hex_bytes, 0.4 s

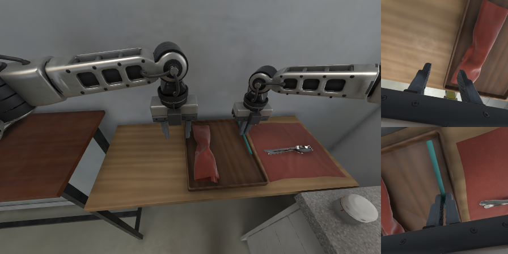R 201 392 369, 0 100 0, 100 0 3, 6. L -40 315 286, 0 100 0, 100 0 8, 50. Base. Head -5 45. Camera 445, 0 71 71, 100 0 0

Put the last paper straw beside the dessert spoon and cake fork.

77E9ED717801808ADEF6F8008008008008008008B2800800800800800
